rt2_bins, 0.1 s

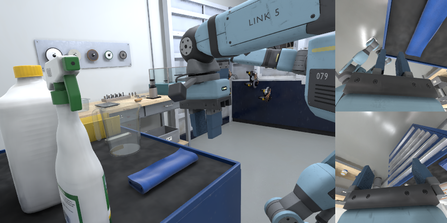R 499 -109 192, 0 0 -100, 0 100 0, 94. L 615 269 111, -5 5 -100, 72 -69 -7, 27. Camera 678 667 244, 4 -98 -21, -100 -3 -8

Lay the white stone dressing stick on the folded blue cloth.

0 128 128 128 128 128 128 0 115 134 132 126 126 129 183
